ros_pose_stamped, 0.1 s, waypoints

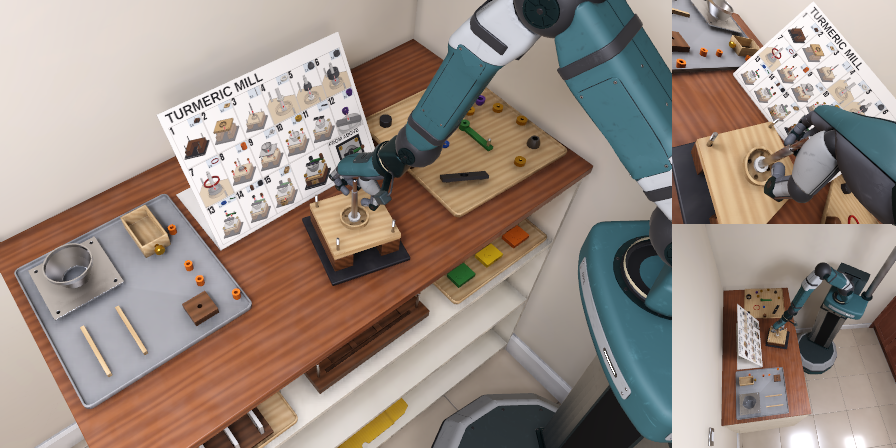R 467 -321 120, 0 0 -100, 77 -64 0, 17, tips 17 25 107, 17 69 108, 6 44 71. Base. Camera 516 454 1029, -1 -62 -78, -100 3 -1
pose: {position: {x: 0.4674, y: -0.3212, z: 0.1195}, orientation: {x: -0.906, y: -0.424, z: 0.001, w: 0.000}}
gripper: {position: 0.0169}
thumb: {thumb_x: 0.0169, thumb_y: 0.0246, thumb_z: 0.1066}
index: {index_x: 0.0172, index_y: 0.0692, index_z: 0.1080}
middle: {middle_x: 0.0061, middle_y: 0.0439, middle_z: 0.0713}
base: {forward: 0.0000, left: 0.0000, turn_left: 0.000}

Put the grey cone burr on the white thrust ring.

gripper: {position: 0.0175}
thumb: {thumb_x: 0.0174, thumb_y: 0.0243, thumb_z: 0.1075}
index: {index_x: 0.0176, index_y: 0.0683, index_z: 0.1080}
middle: {middle_x: 0.0061, middle_y: 0.0438, middle_z: 0.0732}
